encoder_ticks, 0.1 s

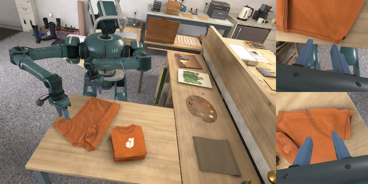R joints 105 47 -102 98 -80 79 88, 497 -201 94, 9 11 -99, -61 -78 -14, 40. L joints 108 1 -97 110 109 -86 -98, 276 -44 88, -3 15 -99, -40 -91 -12, 37. Torso joints 263. Base. Camera 1180 35 802, -78 16 -61, 11 99 12
3241,2577,882,3162,1137,2950,3046,40,3275,2057,944,3294,3290,1073,933,37,263,0,0,2048

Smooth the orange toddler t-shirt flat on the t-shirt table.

3252,2625,869,3191,1143,2978,3054,40,3260,2018,958,3255,3292,1082,940,40,264,0,0,2048
